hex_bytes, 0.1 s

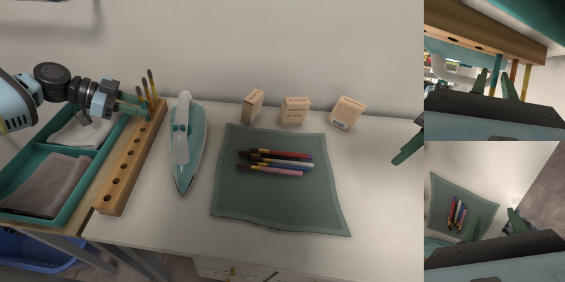R 327 271 172, 0 100 0, 49 0 -87, 56. L -190 370 449, 87 47 13, -14 0 99, 30. Base. Head 9 49. Camera 1282, 0 75 66, 100 0 0

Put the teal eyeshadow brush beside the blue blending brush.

8008008008008008007D3800800800800800800CE2800800800800800
